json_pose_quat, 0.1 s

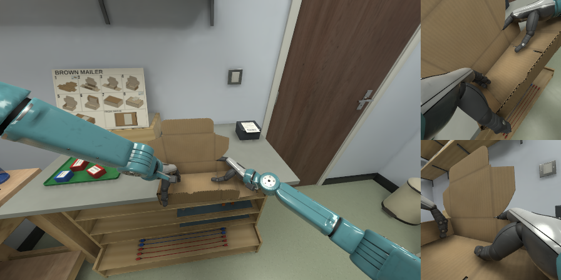R 581 -78 901, 16 85 -50, 89 9 44, 53, tips 24 17 124, 21 85 125, 4 86 125. L 501 87 915, -17 -1 -99, -95 26 16, 96, tips 16 8 123, 22 -106 124, 4 -106 125. Base. Head -7 34. Camera 167 -11 1350, 82 -11 -56, -13 -99 0
{"right": {"position": [0.581, -0.078, 0.901], "rotation": [0.206, -0.496, -0.708, -0.458], "gripper": 0.053, "thumb": [0.024, 0.017, 0.124], "index": [0.021, 0.085, 0.125], "middle": [0.004, 0.086, 0.125]}, "left": {"position": [0.501, 0.087, 0.915], "rotation": [0.069, 0.606, -0.791, -0.047], "gripper": 0.096, "thumb": [0.016, 0.008, 0.123], "index": [0.022, -0.106, 0.124], "middle": [0.004, -0.106, 0.125]}, "base": [0.000, 0.000, 0.000], "head": [-0.128, 0.595]}

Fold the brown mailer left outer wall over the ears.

{"right": {"position": [0.577, -0.075, 0.889], "rotation": [0.209, -0.495, -0.711, -0.453], "gripper": 0.063, "thumb": [0.015, 0.007, 0.125], "index": [0.021, 0.083, 0.125], "middle": [0.004, 0.085, 0.125]}, "left": {"position": [0.501, 0.088, 0.913], "rotation": [0.070, 0.607, -0.790, -0.049], "thumb": [0.015, 0.008, 0.123], "index": [0.022, -0.107, 0.123], "middle": [0.003, -0.104, 0.126]}}
